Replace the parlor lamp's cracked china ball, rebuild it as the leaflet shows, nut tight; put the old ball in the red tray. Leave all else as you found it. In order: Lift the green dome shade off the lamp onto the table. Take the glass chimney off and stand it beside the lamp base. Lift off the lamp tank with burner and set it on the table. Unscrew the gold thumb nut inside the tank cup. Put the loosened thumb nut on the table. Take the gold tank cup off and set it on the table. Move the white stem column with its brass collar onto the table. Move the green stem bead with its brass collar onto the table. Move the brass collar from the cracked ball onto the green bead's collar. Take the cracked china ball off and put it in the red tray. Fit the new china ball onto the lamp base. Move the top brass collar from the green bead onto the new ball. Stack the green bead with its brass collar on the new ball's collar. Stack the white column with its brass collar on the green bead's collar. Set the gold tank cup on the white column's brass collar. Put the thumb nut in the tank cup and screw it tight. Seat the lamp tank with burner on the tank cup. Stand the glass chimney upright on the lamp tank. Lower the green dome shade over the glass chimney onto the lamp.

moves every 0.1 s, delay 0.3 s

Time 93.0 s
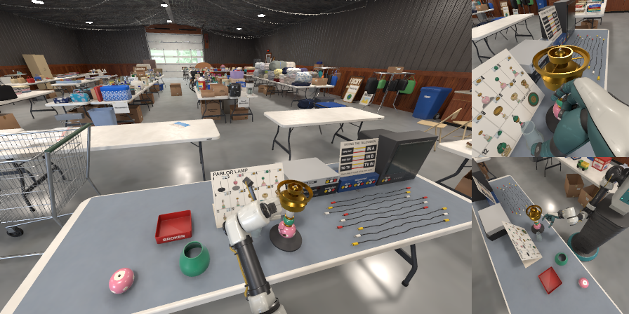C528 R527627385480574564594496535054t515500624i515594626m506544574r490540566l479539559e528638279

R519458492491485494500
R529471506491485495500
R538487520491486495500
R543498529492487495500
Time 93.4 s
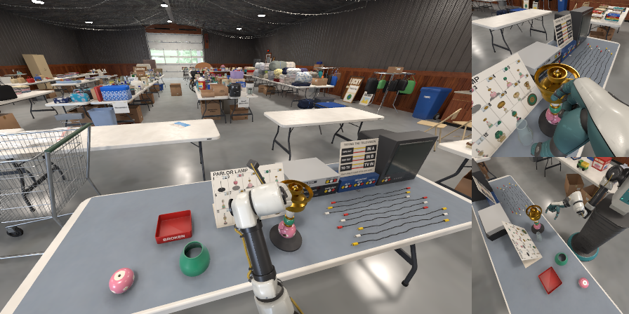C528 R530607375474581552585494552054t515500624i515594626m506544574r490540566l479539559e528634287

R544505535492488495500
R544508537493488496500
R543510537493489497500
R541511536494490497500
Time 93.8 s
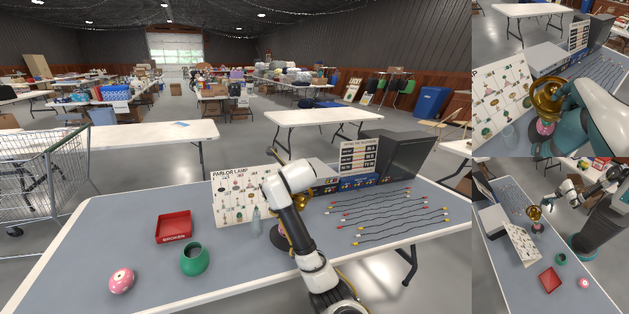C528 R544604383472589536574496568054t515500624i515594626m506544574r490540566l479539559e556625299

R531516531496492497500
R518522525498494498500
R505525515499497499500
R496523509
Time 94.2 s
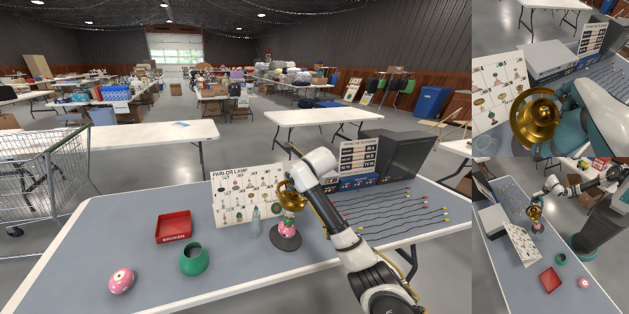C528 R561609397472593523563500578054t515500624i515594626m506544574r490540566l479539559e578612302

R495515503
R496507500
hold
hold
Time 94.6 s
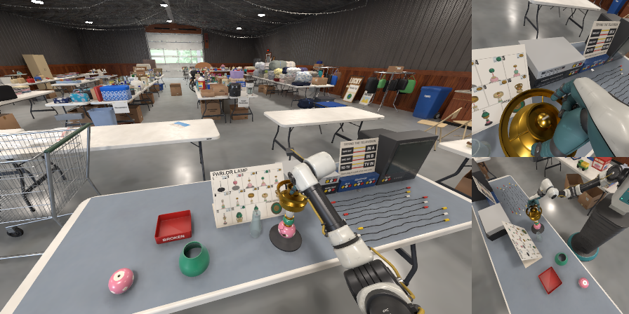C528 R563618402472594520559501581054t515500624i515594626m506544574r490540566l479539559e576612303

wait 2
R499498499t500506500i500496500
Rt500513500i500489500
Rt500513500i500489500
Rt500505500i500490500
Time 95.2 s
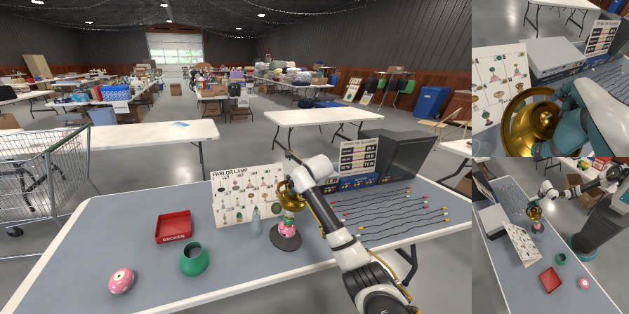C528 R563619403472594520559500580054t515500624i515594626m506544574r490540566l479539559e575613302

Rt500498500i500501500
Rt500507500i501494500m500500499r500500499
Rt500516499i501486499m500500497r500500497l501500498
Rt501523497i502478497
R499497499m500500497r500500497l501500497
R500488499t502523496i502478496m500500497r500500497
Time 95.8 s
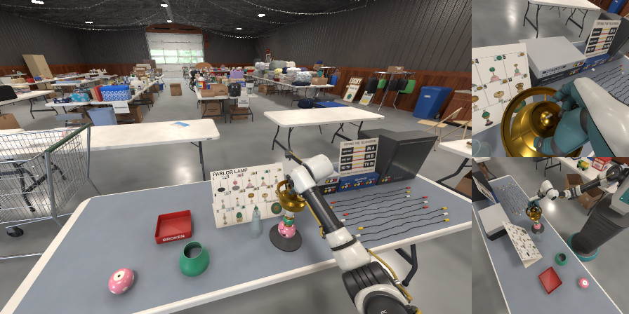C528 R563619403472594520559500580038t515510624i515583626m506544574r490540565l479539559e575613302

R500477499t502523497m500500497r500500497l501500497
R503464499t502522497m500500497r500500497
R508459498m500500497r500500497l500500498
R521467497
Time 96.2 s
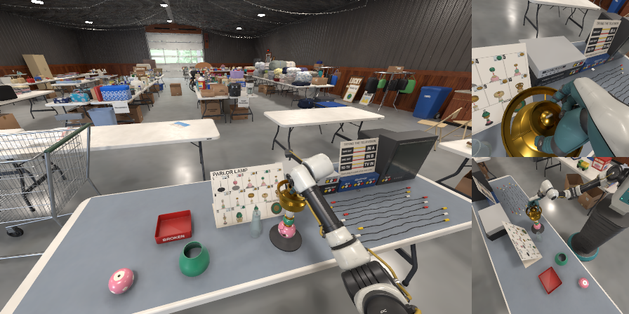C528 R563618403472594520559501580036t515512624i515582625m506544569r490540561l479539556e575613303

R535481497m500500497r500501498l500501498
R549495497
R556501498
R557508498m500501498r499501499l500501499
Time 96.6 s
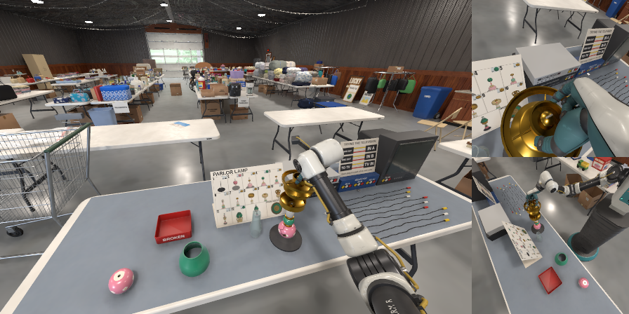C528 R567606403472594520559500580037t515511624i515582625m506544566r490540559l479539554e578606306

R555515498
R547525497
R539535497r500501499l500501499
R528545498
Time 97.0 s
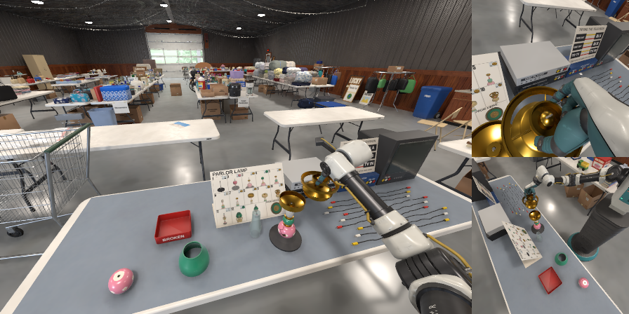C528 R590609402472594520559501580037t515511624i515582625m506545563r490541557l479540552e596594298

R519552499
R511557498
R508557498
R506557498
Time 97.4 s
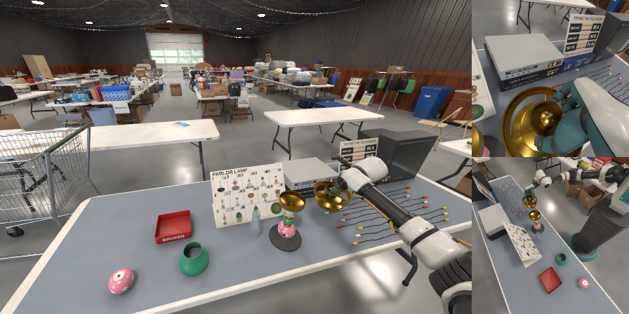C528 R604624402472594520559500581037t515511624i515582625m506545563r490542556l478542551e604588291

R506556498
R505555498
R506555498
R504551499
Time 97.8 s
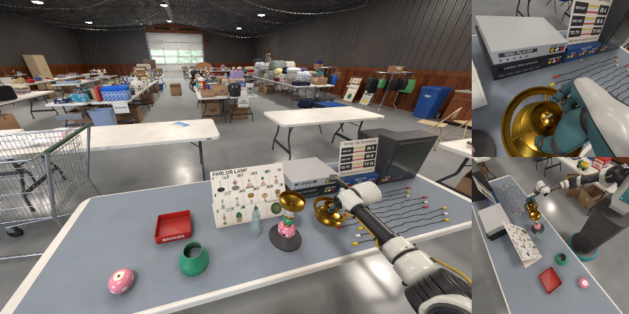C528 R608645402472594520559501580037t515511624i515582625m506545563r490542556l478542551e598601290

R502545499
R499532499
R498520498
R498508498
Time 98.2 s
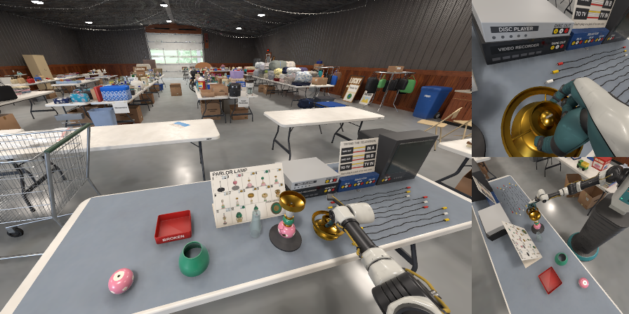C528 R610670402472594520559501581037t515511624i515582625m506545563r490542556l478542551e587610294

hold
hold
hold
R499497498t503523497r500501500
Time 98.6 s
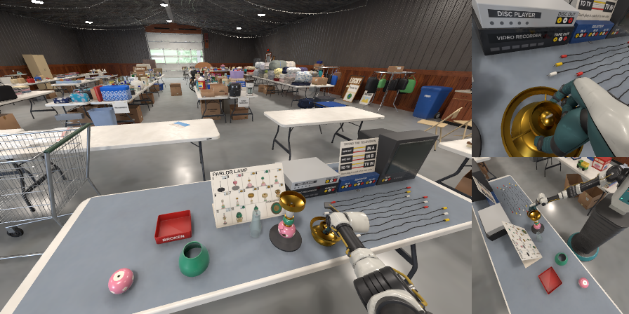C528 R610678402472594520559500580037t515511624i515582625m506545563r490542556l478542551e580612299

Rt502513499i501488499
Rt500501500i500499500r500499500
R500496497t499498500i500502500r500499500
R500495497t499496500i500504500
R501491497t500491500i500508500m500499502r500500502l500499501
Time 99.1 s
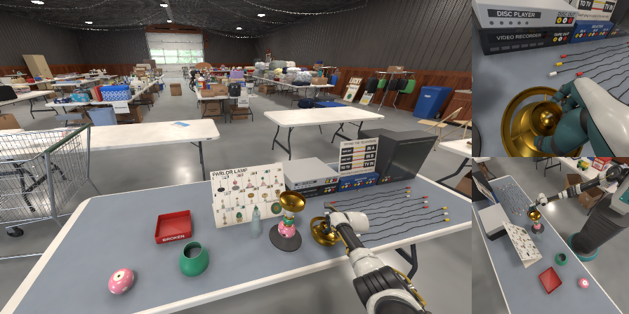C528 R610678402472594520559500580037t516511624i515582625m506545563r490542556l478542551e580612299

R503482495t500489500i500511500m500499506r500500504l500499503
R502470492499500499500t500493500i500507500r500499503l501497504
R495457490499499497500m500500506r500499506l501499505
R483449489498499496500m500500506
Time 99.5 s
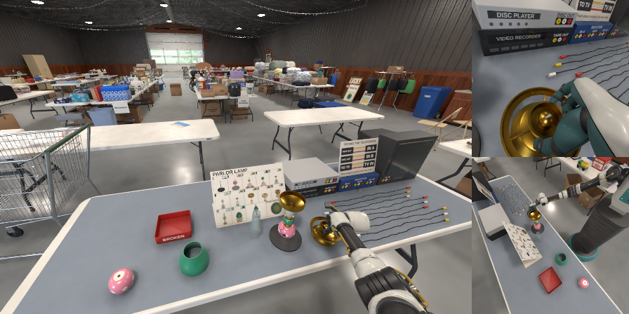C528 R611677402472594520559500580045t515506625i515587625m506545563r490542557l478541551e581612298

R472445488496498495500t500501500r500500504l500499503
R466445489495498494500m500500503l500500502
R464446490495498494500r500500502l500500502
R463447491495498494500
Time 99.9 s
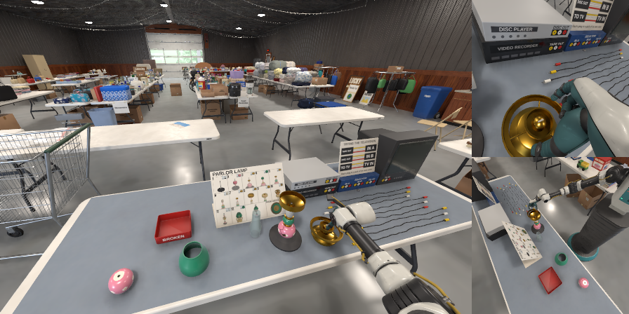C528 R609663399475595519559499581055t515499625i515594625m506544571r490540563l479539556e592609290

R461448493495497494500
R458454497495497493500
R451463504494498492500
R445474511494498492500
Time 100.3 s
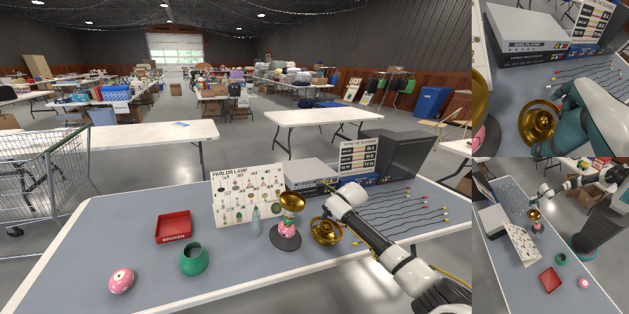C528 R596643395483598513557499582054t515500625i515594625m506544574r490540566l479539559e599602287

R441487518494498493500
R447497520495498494500
R458502517496498495500
R473502511497498496500
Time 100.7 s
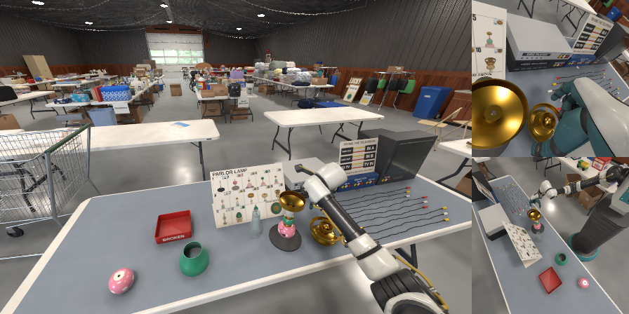C528 R579628396493600506555499584054t515500625i515594625m506544574r490540566l479539559e582611298

R487500504
hold
hold
hold
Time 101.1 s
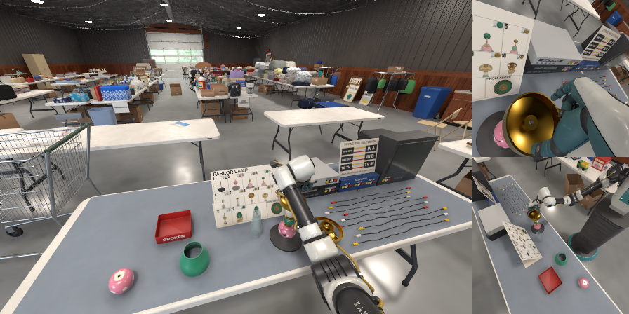C528 R564628402500600500553500585054t515500625i515594625m506544574r490540566l479539559e558615309

R498505499t500504500i500496500
R498512500t500511500i500488500
R499521499t500511500i500488500
R500524499t500510500i500489500
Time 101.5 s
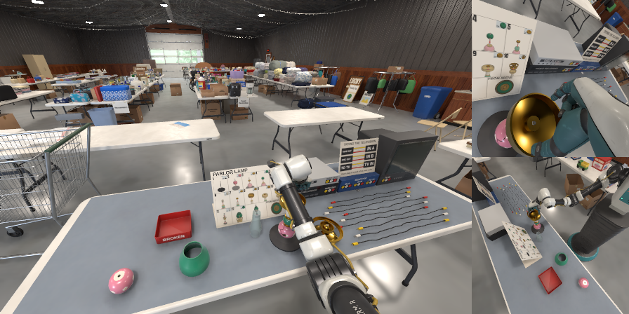C528 R563628403501600500552500585054t515500625i515594625m506544574r490540566l479539559e556615309

R500522499t500509500i500488500
R500517499501500501500t500509500i500490500
Rt500509500i500495500
R500502498t500500499i500496499
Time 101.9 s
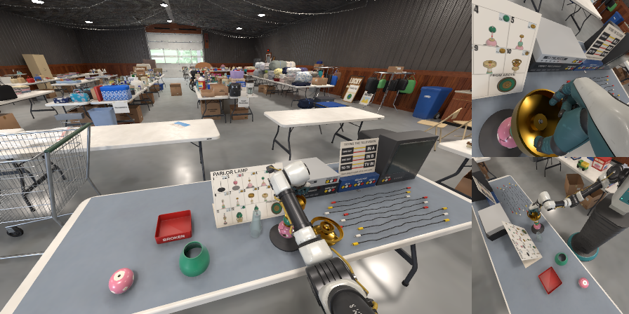C528 R563636403500600499552500585036t515511625i515581625m506544574r490540566l479539559e556617307

Rt500507498i501489498m500500498r500500498l500500499
R499498499t500502500i500497500m500500501r499500500l501500500
Rt501510499i501492499m500500499r500500499l500500499
Rt501516497i502486496m500500497r500500497l501500497
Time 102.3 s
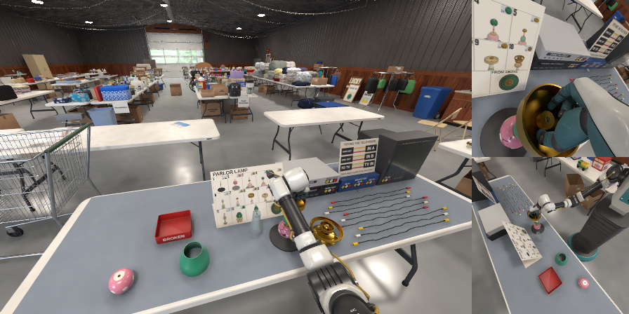C528 R563641403499600500552500585022t515521625i515572626m506544574r490540566l479539559e557619306

Rt500499500i500501500m500500501r500500501l500500501
Rt500506499i500495499m500500501r500500501l500500501
Rt501514496i501486496m500500498r500501499l500501499
Rt502521494i503480493r500500497
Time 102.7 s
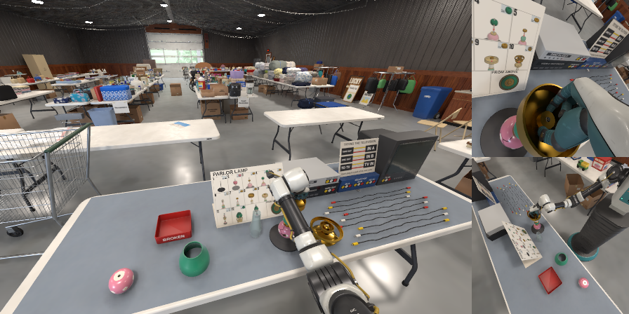C528 R563641403499600500552500585014t515526624i516565625m506544572r490540564l479539558e556619306

R500498498500494499500m500500497r500500497
R500498498500483499500t501521494i503480493m500500497r500500497l501501498
R500497498500474500500m500500497l501501498
R500497499500469500500m500500497r500500497l500500498
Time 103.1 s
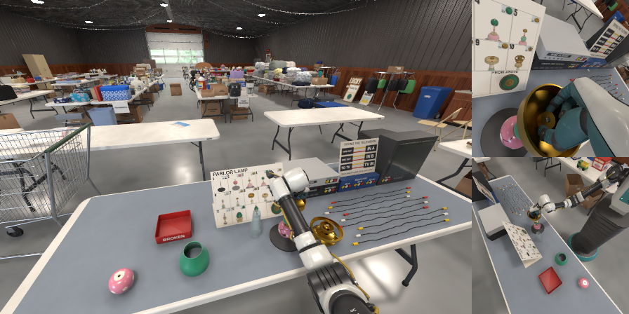C528 R562641403500600500552500586012t516527624i516564624m506544570r490540563l479540557e556619306

R500498499500468500500m500500497l500500498
R500498499500469500500m500500497r500501497l500500498
R500498499500469500500
R500498499501468501500m500501498l500501498
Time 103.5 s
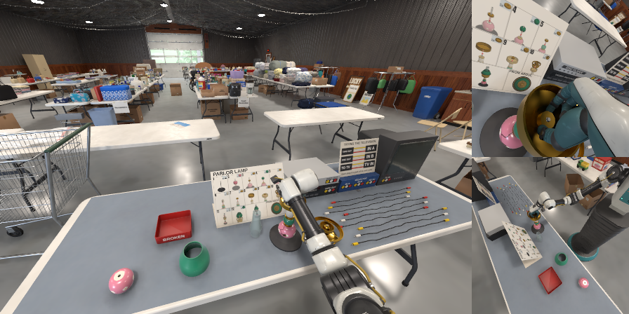C528 R562641403500600500520500598012t517527624i516564624m506544567r490541560l479541554e564618303

R501498499501469501500r499501498
R501498499500469500500
R501498499500475500500
R501498500501486500500
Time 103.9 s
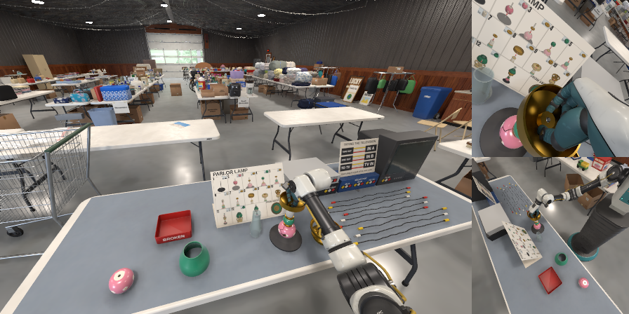C528 R562641403500600500478500598012t517527624i516564624m506544564r490542557l478541552e573614303

hold
hold
R500498500500500500500t498521493r500501500
hold
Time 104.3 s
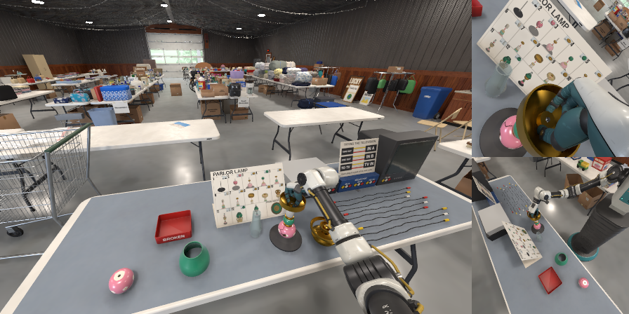C528 R562641403500600500452500588013t518527624i516564624m506545563r490542556l478542551e576610305

hold
R501497500t498516496i502485496
R502496499499500499500t499505499i500495499
R510495499496500498500t500499500i500501500
R516495497494500496500t500497500i500502500
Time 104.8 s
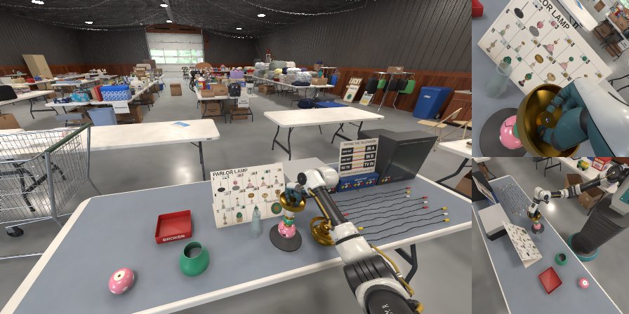C528 R562641403500600500452500588013t517527624i516564624m506545563r490543556l478542551e576610305

R504495491495501496500
R484497485498501499500
R476498493506500503500i501495499
R482498506512500507500i502491498
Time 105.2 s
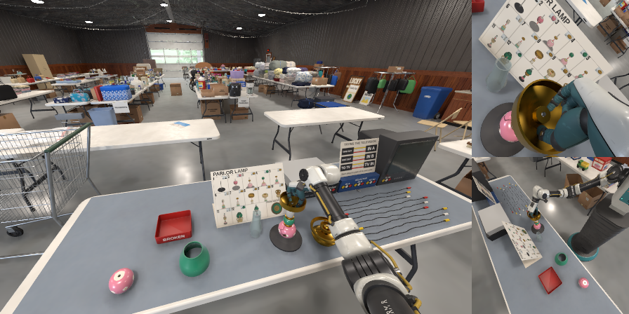C528 R566640402503600495452506588018t517525624i516571626m506545563r490543556l478542551e576608306

R503498517511500506500m500500501r500499500
R521499517504500503500t499500500i499501500m500499505r500500503l500500503
R525498504494500497500t497500500i499504501m500500506r500500504
R517500490488500493500t492505500m500499505r500500504
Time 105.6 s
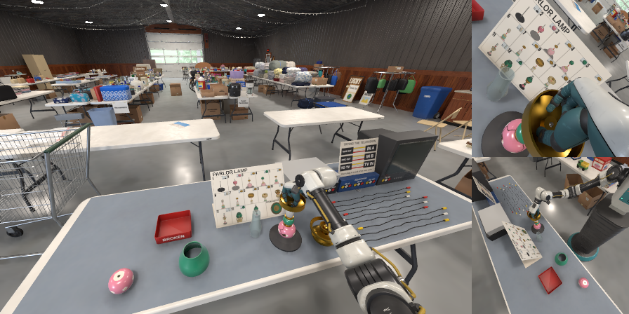C528 R559640403498600504453495588017t517524624i516566624m506545563r490543556l478542551e577611303

R495499481489500494500m500500502l500500502
R477498481496500497500t499501500m500500502r500500502l501498503
R473497493506500503500t500499500m500500502r500500502l501498503
R481498506512499507500m500500502r500500502
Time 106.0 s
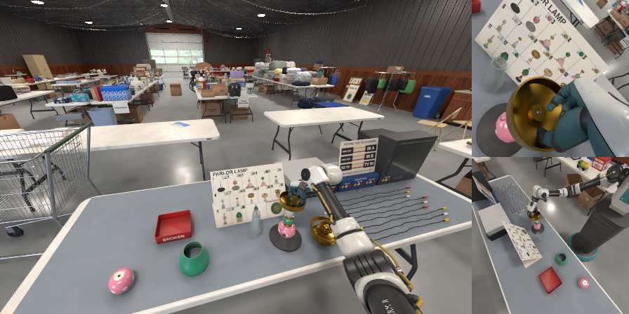C528 R566640403502600496453504588018t516524624i516569625m507544569r490542560l478542554e576607306

R504497517511500506500m500500502l500500501
R522499517504500502500m500500502r500500502l500500502
R526499505495500497500i499500500
R517500490488500493500t494506499m500500501r500499501
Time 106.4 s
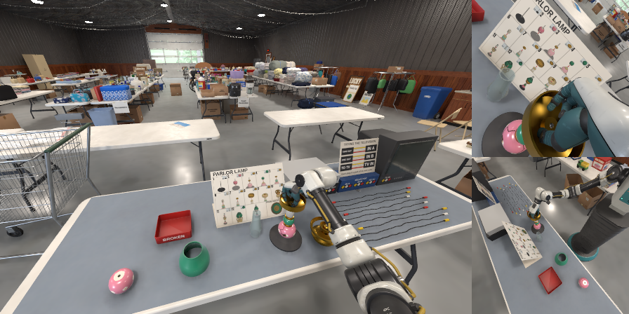C528 R559639403498600504452496588019t515523624i516570625m507544571r490542563l479540557e577611303

R494499481489500494500m500500501r500499501l501499501
R476497480496500497500t499501500
R474497493506500503500r500499501
R482498507512500507500t501499500
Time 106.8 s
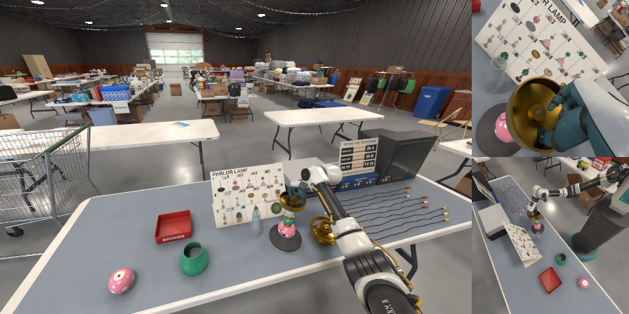C528 R567640403502600496453505588018t515524624i515570625m507543573r490542564l478540559e576607306

R505498517511500506500i501498500
R521499517504500503500
R526498504495500497500
R517499491488500493500t495505500
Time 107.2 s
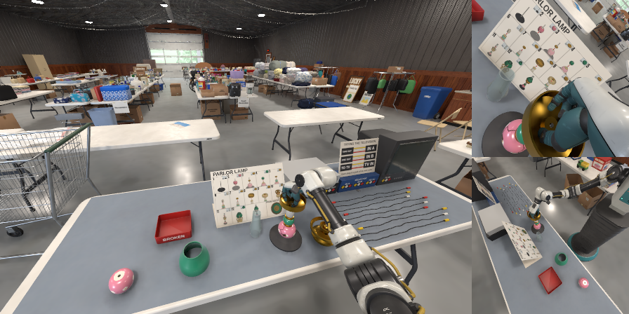C528 R559639403498600504453496588019t515523624i515571625m507543574r490540566l479539560e577611303

R495499481489500494500
R476497481496500497500
R473498493506500503500
R481498507512499507500
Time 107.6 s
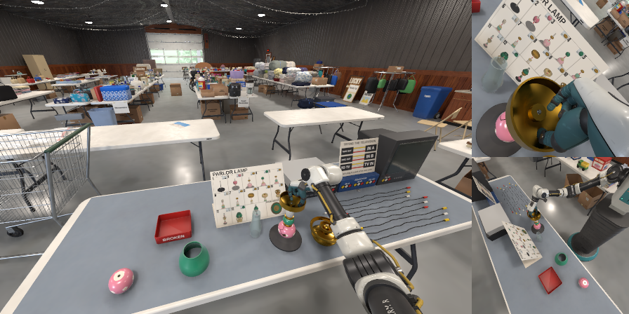C528 R566640403502600496453505588019t515523624i515570625m507543574r490540566l479539560e576607306

R505498517511500506500
R522498517504500502500
R526499504495500497500
R517500491488500493500
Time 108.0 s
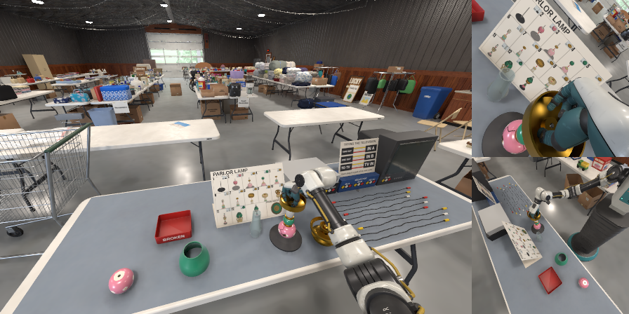C528 R559639403498600504452496588019t515523625i515571626m507543574r490540566l479539560e577611304

R495499481489500494500t498503499
R476497480496500497500
R473497493506500503500t500499500
R482498507512499507500
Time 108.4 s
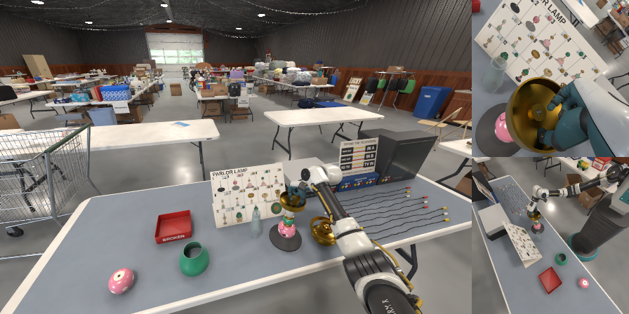C528 R567640404501600498452502588019t515523625i515570626m507543574r490540566l479539560e576607307

R505497517511500506500
R522499517504500503500
R526499505495500497500
R517499491488500493500t495506499
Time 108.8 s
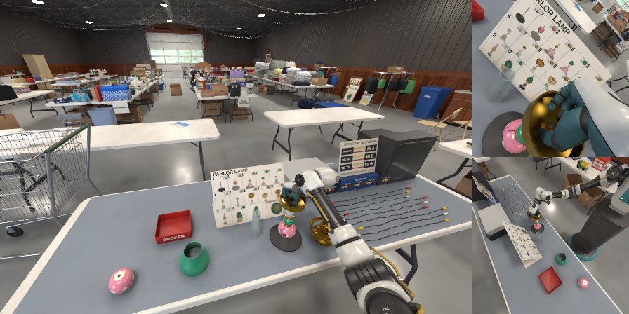C528 R559639403498600504452496588019t515523624i515571626m507544574r490540566l479539560e577611304

R494498480490500494500
R476497480t500501500
R473498493506500503500
R482498507512500507500
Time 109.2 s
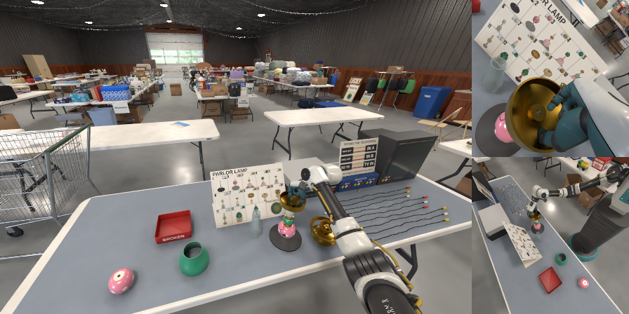C528 R567640403502600496453505588019t515523624i515570626m507544574r490540566l479539560e576607306

R505498517511500506500
R522498517504500502500
R526498504494500497500
R517500490488500493500t495506499
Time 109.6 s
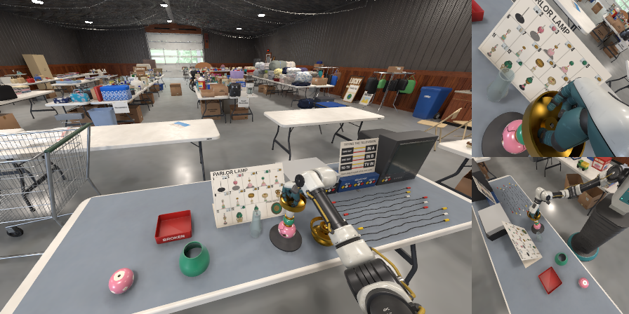C528 R559639403498600504453495588019t515523624i515571626m507544574r490540566l479539560e577611303

R494499481490499494500
R476497481t500501500
R473497493506500503500t500499500
R482498507512500507500
